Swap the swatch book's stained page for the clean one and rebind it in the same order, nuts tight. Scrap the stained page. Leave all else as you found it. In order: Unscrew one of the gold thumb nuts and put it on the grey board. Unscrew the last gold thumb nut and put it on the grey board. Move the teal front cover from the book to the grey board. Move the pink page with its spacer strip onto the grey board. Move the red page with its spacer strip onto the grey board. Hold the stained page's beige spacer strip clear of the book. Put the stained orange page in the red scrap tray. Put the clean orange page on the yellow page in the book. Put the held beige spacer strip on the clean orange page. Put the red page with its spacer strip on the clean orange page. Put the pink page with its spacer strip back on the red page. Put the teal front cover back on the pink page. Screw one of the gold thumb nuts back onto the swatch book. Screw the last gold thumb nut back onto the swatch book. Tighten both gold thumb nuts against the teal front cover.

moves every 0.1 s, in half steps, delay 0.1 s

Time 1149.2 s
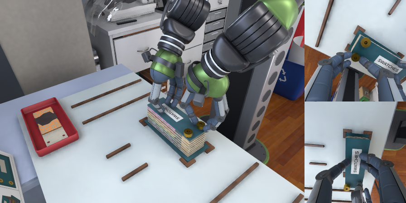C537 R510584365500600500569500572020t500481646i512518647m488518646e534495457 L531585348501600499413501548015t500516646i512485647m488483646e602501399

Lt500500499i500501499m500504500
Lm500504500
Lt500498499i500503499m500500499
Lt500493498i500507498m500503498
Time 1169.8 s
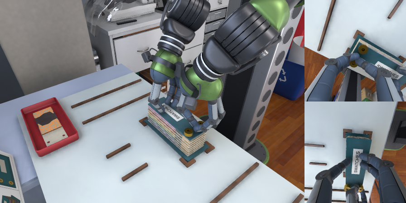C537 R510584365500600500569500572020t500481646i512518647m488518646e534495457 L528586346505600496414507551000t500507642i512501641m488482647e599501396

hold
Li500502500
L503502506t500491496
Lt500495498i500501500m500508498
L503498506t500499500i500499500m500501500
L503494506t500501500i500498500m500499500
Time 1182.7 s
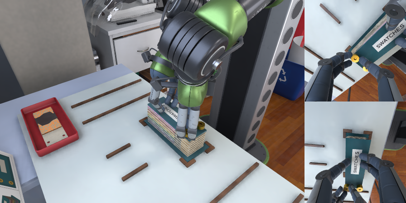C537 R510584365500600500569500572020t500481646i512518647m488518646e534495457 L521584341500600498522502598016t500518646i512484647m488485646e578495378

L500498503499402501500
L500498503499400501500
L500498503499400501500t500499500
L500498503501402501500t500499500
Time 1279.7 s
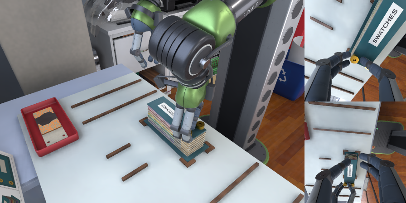C537 R499562388500600500569500572020t500481646i512518646m488518646e537501484 L521585342499600499553501585022t500520645i512481647m488480646e575494377

L501488501
L501482501
L501484501
L503490503
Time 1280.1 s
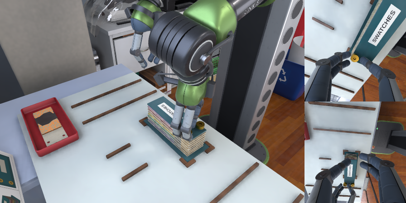C537 R499562388500600500569500572020t500481646i512518646m488518646e537501484 L521583342499600499553501585022t500520645i512481647m488481646e575494378

hold
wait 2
L501496501
hold
hold
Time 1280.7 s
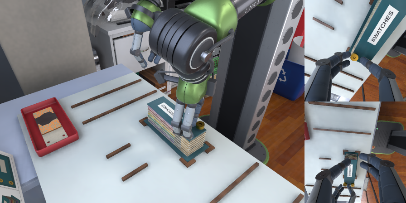C537 R499562388500600500569500572020t500481646i512518646m488518646e537501484 L522582342499600499553501585022t500520645i512481647m488481646e576494378

L501496501
L501496501500496500500
L501494501500492500500
L503494503500484500500
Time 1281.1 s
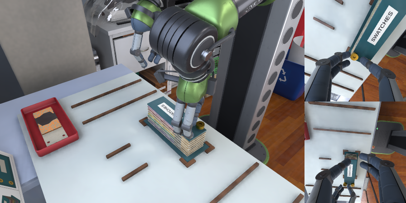C537 R499562388500600500569500572020t500481646i512518646m488518646e537501484 L522582342499600499552501585022t500520645i512481647m488481646e576495378

L503494503500478500500
L503494503500472500500
L503492503500470500500
L503492503500466500500
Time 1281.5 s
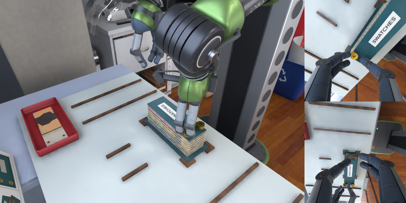C537 R499562388500600500569500572020t500481646i512518646m488518646e537501484 L522581342499600499540501592022t500520645i512481647m488481646e577495379

L504492504500464500500
L504492504500460500500
L506492506500458500500
L506494506500458500500
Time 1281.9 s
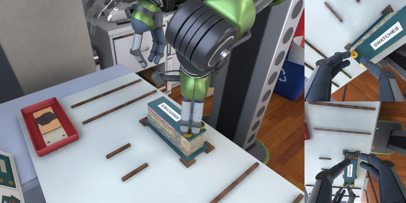C537 R499562388500600500569500572020t500481646i512518646m488518646e537501484 L522580342500600499518501598022t500520645i512481647m488481646e580496380

L508494506500456500500
L507496504500456500500
L508496506500456500500
L507496507499456501500
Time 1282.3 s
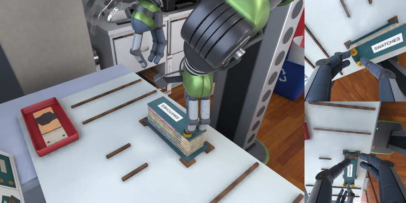C537 R499562388500600500569500572020t500481646i512518646m488518646e537501484 L523579343500600499491501600022t500520645i512481647m488481646e585498383

L508498509499456501500
L507498507500454500500
L508500506500456500500
L507498507500456500500
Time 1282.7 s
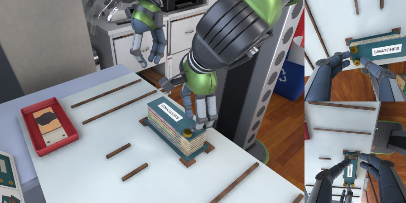C537 R499562388500600500569500572020t500481646i512518646m488518646e537501484 L524579344501600499464501593022t500520645i512481647m488481646e589499387

L508500509500456500500
L507498507500454500500
L508498506500456500500
L508498506499456501500
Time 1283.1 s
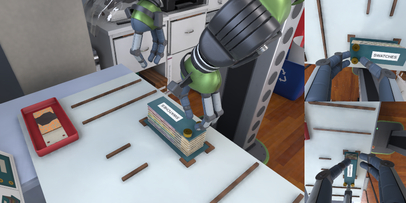C537 R499562388500600500569500572020t500481646i512518646m488518646e537501484 L526579345501600499439501579022t500520645i512481647m488481646e594500390

L508500506497456500500
L508500509499454499500
L508500509500456500500
L508500509500456500500
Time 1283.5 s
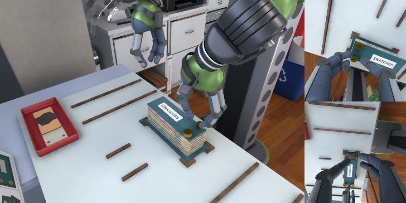C537 R499562388500600500569500572020t500481646i512518646m488518646e537501484 L527579346502600499420502560022t500520645i512481647m488481646e598501395

L508500506499456501500
L506502506499456501500
L506504506499458501500
L506504506500460500500
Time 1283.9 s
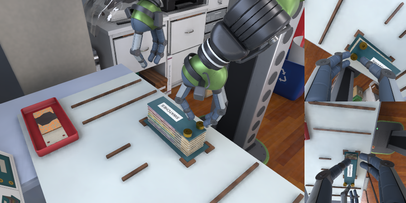C537 R499562388500600500569500572020t500481646i512518646m488518646e537501484 L528579346502600500407502536022t500520645i512481647m488481646e602501399

L504506504500462500500
L503506503500464500500
L503506503500466500500
L503504503499468499500
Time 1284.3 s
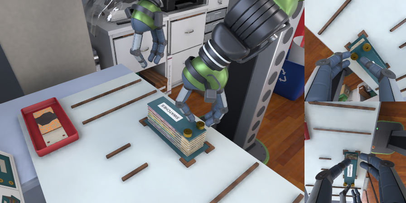C537 R499562388500600500569500572020t500481646i512518646m488518646e537501484 L529580347502600501401502513022t500520645i512481647m488481646e605501402

L503502503497472500500
L503502503499474501500
L503502503499478501500
L501504501500484500500
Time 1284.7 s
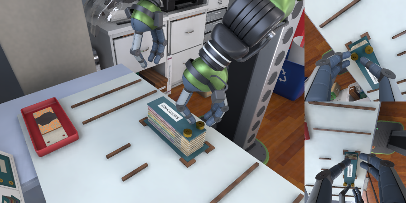C537 R499562388500600500569500572020t500481646i512518646m488518646e537501484 L529581347502600501400502495022t500520645i512481647m488481646e607501403

L501502501500490500500
L501502501
hold
hold
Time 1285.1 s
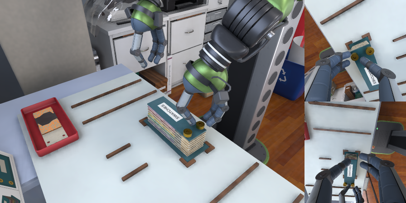C537 R499562388500600500569500572020t500481646i512518646m488518646e537501484 L529582347502600501401502489022t500520645i512481647m488481646e607501404

L501500501
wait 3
L500500503
L500504503
L500508503
L501510501
